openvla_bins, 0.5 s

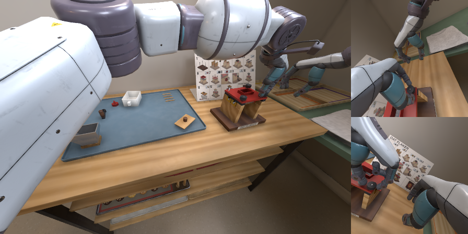R 530 -129 537, -6 71 70, -22 -69 69, 45, tips 22 25 153, 29 90 155, 6 91 154. L 392 -112 514, 0 78 63, -77 40 -50, 13, tips 19 -35 152, 25 -81 154, 9 -56 86. Camera 400, 0 -78 -62

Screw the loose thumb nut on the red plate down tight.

128 128 128 128 128 128 97 128 128 128 128 128 128 128 128 128 128 128 128 128 128 128 0 130 119 127 128 137 126 128 128 128
